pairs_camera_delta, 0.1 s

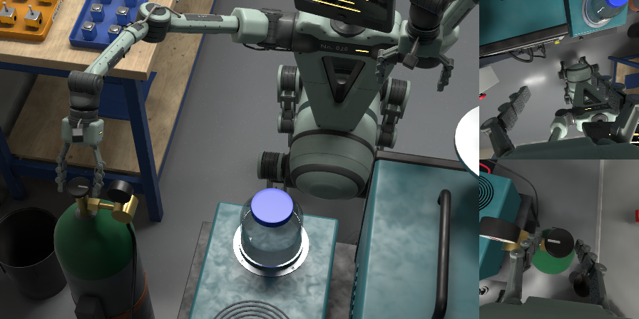R -369 63 1808, -11 96 27, -98 -15 13, 69. L 372 -164 1712, 2 61 79, -98 -14 13, 116. Camera 2500, -2 -61 -79

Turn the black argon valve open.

R: position x=+0 y=-1 z=-1 rotation rx=+0.2 ry=+5.2 rz=+6.7 | L: position x=+0 y=+0 z=+0
